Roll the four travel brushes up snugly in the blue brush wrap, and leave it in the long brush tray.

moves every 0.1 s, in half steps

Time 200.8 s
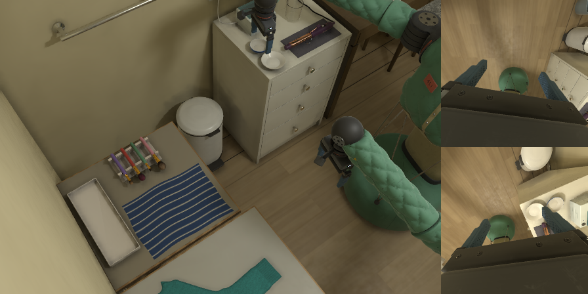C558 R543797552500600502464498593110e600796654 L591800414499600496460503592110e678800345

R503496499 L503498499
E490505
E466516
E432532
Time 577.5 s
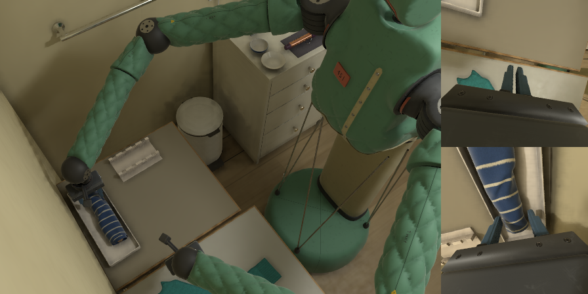C558 R391846416498600499415498447055e452752521 L467834359481588543582491556008e588749289

R504464501
R506464499
R509468498
R511472496500500502509
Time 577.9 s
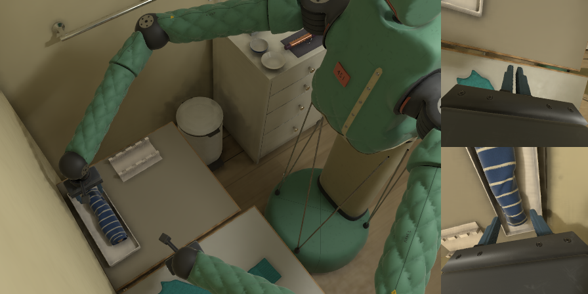C558 R392839416498600499415498447062e451749523 L467834359481588543582491556008e588749289

R516468493498500502500
R521464490497500503505e496490489
R525466487
R528468486499500504506
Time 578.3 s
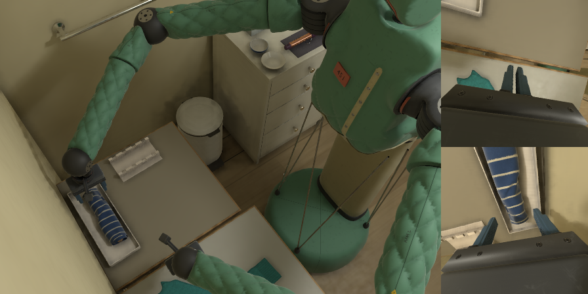C558 R396833414495600498415495447076e451746526 L467834359481588543582491556008e588749289

R530472484497500503500
R531472482498500502508
R533474483498500502500
R533478483
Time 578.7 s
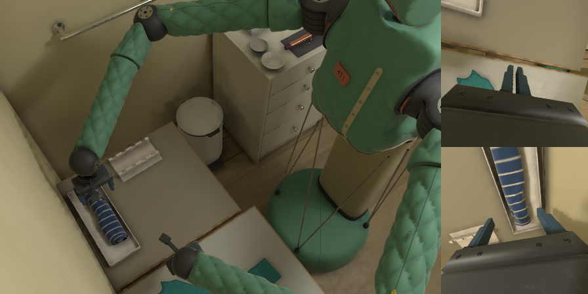C558 R402827410493600496415492447090e450744527 L467835359481588543582491556008e588749289

R528484484500500502500
R522488486500500502500
R512494492
R505496497
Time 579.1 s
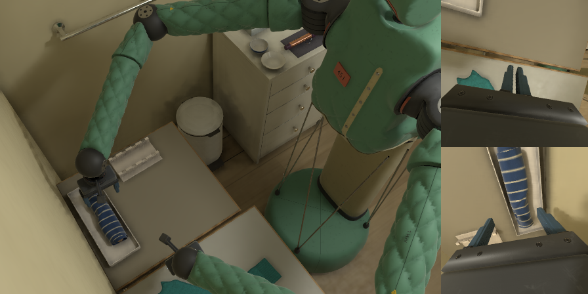C558 R406825408492600496415491447090e450744527 L467834358481588543582491556008e588749289

hold
hold
R504500493
R504506482500500500497
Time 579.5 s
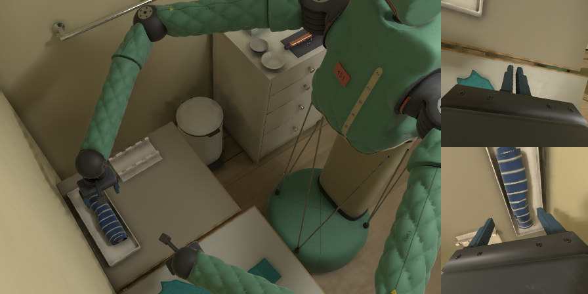C558 R406826406493600496415491447090e450744526 L467834359481588543582491556008e588749289

R504514472502500498500
R506520466503500497500e498514438
R506522466503500497497
R508522467
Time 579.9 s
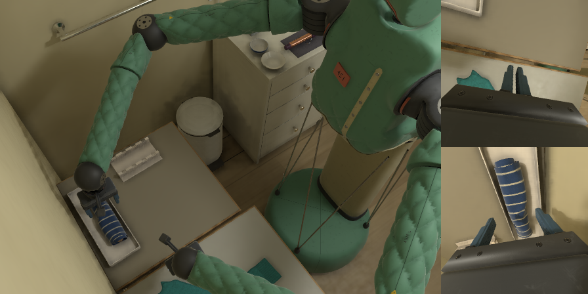C558 R407831399495600498415495447084e450746518 L466835358481588543582491556008e588749289

R507524471502500498497
R504526472503500497500
R503528476501500496497
R502530480500500498500
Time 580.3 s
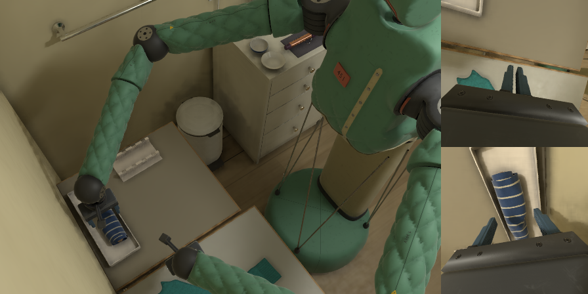C558 R407838394498600499415497447078e451750510 L467834358481588543582491556008e588749289

R503526486500500500497
R504518491500500500500
R503506497500500500497
hold
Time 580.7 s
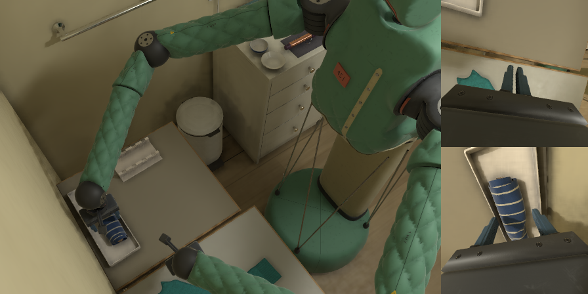C558 R407842392498600499415498447072e451752506 L467835358481588543582491556008e588749289

R502496500500500500497
hold
R502498500
R500502498
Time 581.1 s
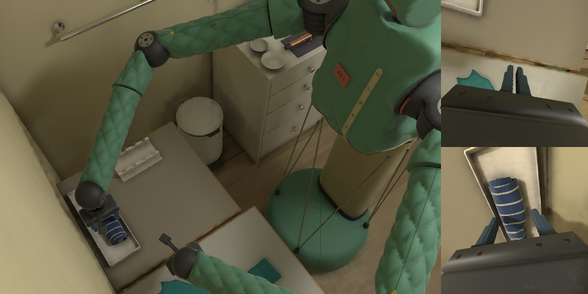C558 R407842392498600499415498447069e451752506 L467834358481588543582491556008e588749289

R500506498
R500506498
R502508500500500500503
R502508500
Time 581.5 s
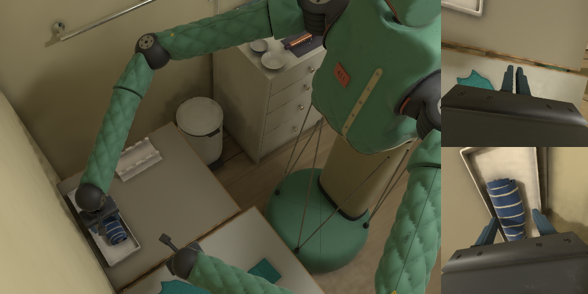C558 R407844391498600499415498447072e452754505 L467835358481588543582491556008e588749289

R502508500500500502497
R502508500
R502508500
R502506500
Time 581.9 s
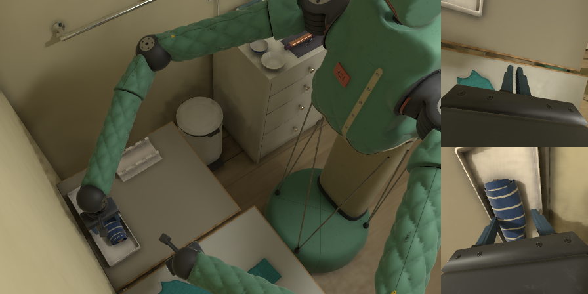C558 R407847391498600499415498447069e452755505 L467834358481588543582491556008e588749289

R502506500
R502508500
R502508500500500500503e505508470
R502508500500500500503
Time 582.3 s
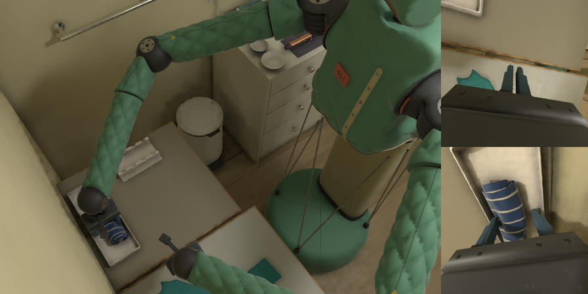C558 R407849391498600499415498447069e452756504 L467834358481588543582491556008e588749289

R502506500500500500503
R503508503500500500503
R502504502500500500503
R502500502500500500503
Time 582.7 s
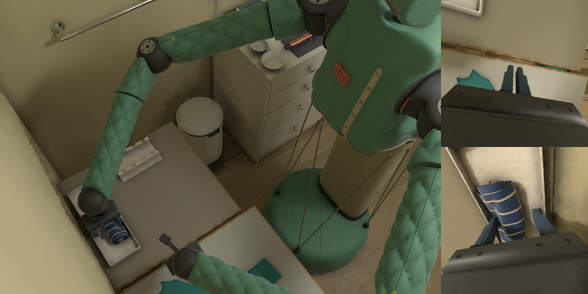C558 R407851391498600499415498447072e453756503 L467835358481588543582491556008e588749289

R502498500500500500497
hold
hold
hold
hold
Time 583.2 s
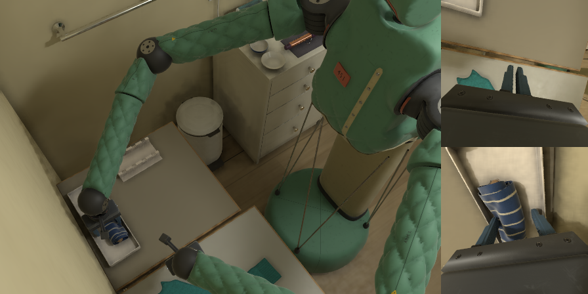C558 R407851391498600499415498447069e453756503 L467834358481588543582491556008e588749289

R504498501500500500497
R505498503
R505496503500500500497
hold
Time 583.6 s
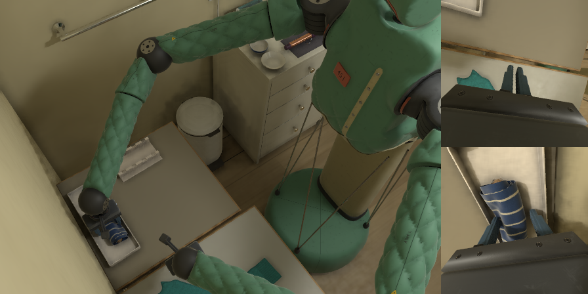C558 R407851391498600499415498447063e453756504 L467835358481588543582491556008e588749289

R504496501500500502497
hold
R502496502500500500497
hold
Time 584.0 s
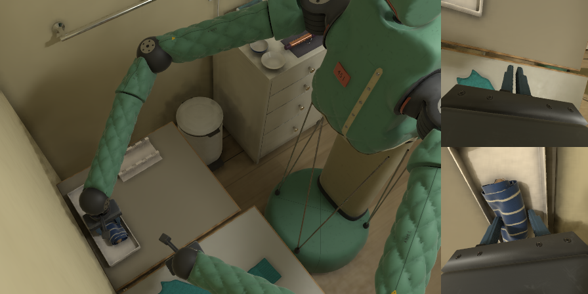C558 R408851391498600499415498447057e453756504 L467834358481588543582491556008e588749289

hold
R504498501500500500497
hold
R503496503500500500497
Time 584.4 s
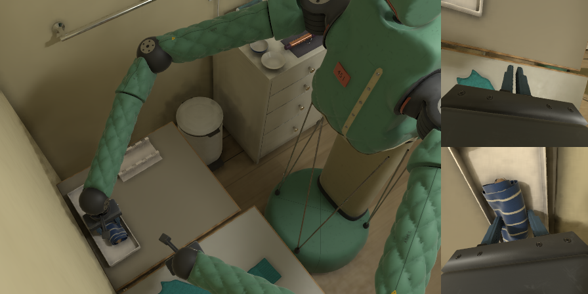C558 R408851392498600499415498447054e453756504 L467835358481588543582491556008e588749289

R505496503
R505496503500500500497
R505498503
R505498503500500500497
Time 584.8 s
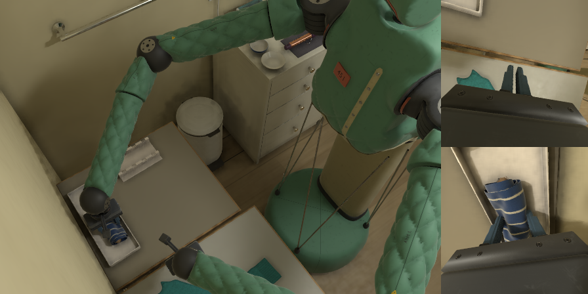C558 R408851392498600499415498447048e453756505 L467835358481588543582491556008e588749289

hold
R503496503500500502497
hold
hold
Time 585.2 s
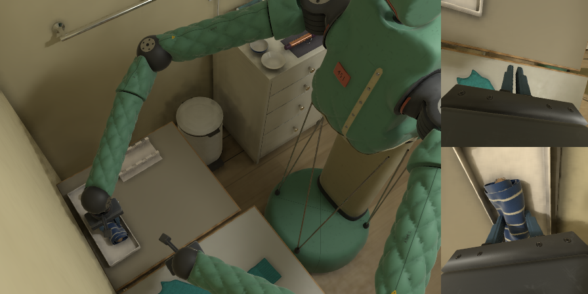C558 R409851392498600499415497447042e453756505 L467834358481588543582491556008e588749289

hold
hold
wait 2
R504498501500500500497
R505496503
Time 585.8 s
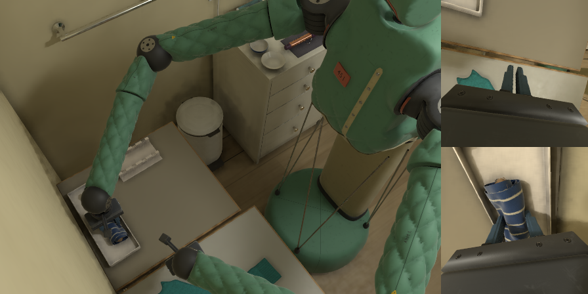C558 R409851392498600499415498447041e453756505 L467835358481588543582491556008e588749289

R505496503
R503496503500500500497
hold
R502496500500500500497
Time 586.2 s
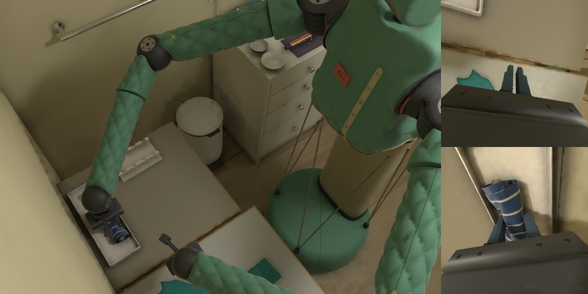C558 R409851393498600499415498447033e453756506 L467834358481588543582491556008e588749289

hold
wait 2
R502498500500500500507
R498498500500500500513
R497496497
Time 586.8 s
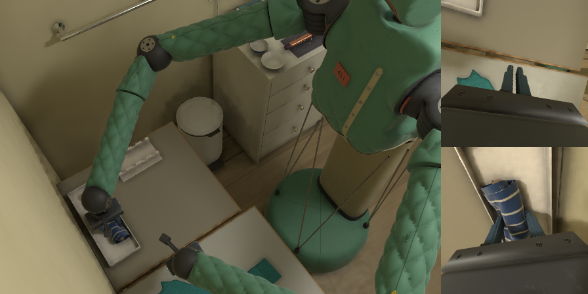C558 R409851393498600499415498447046e453756506 L467834358481588543582491556008e588749289

R497494497500500500505
R498492500
R500488500
R500482500
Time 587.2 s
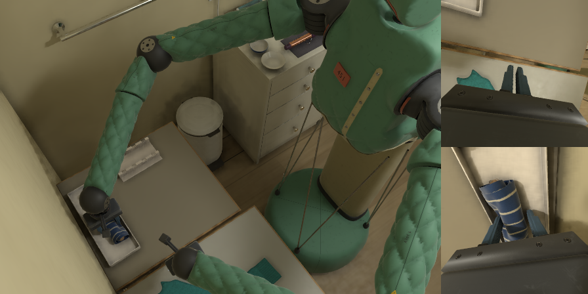C558 R408850392498600499415498447051e453756505 L467835358481588543582491556008e588749289

R502476500500500500504
R502472500
R502468500500500500504
R502464500
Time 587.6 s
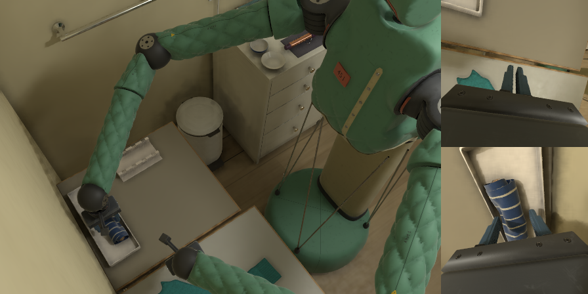C558 R408845392498600499415498447059e452754506 L467834358481588543582491556008e588749289

R503464503500500502504
R503468507e498490489
R502472511500500502507e497490493
R503466515e498490502
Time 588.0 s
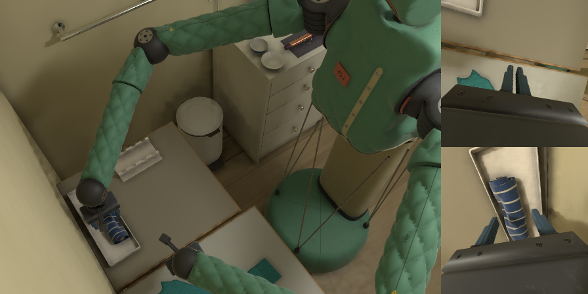C558 R408838393497600499415497447070e451750509 L467834358481588543582491556008e588749289

R505462522498500502506
R503460523497500503500
R500464527499500504505
R500466527499500504500
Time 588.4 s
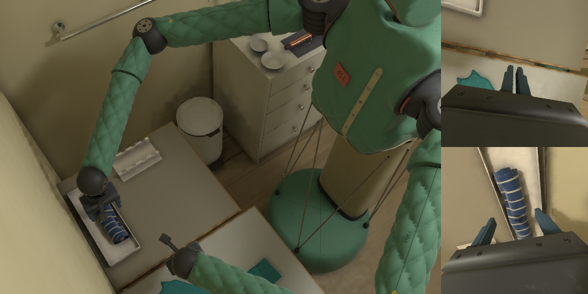C558 R408831398495600497415494447081e450747516 L467834358481588543582491556008e588749289

R501470531497500503508
R498472534
R496476536500500502500
R497480530500500502500
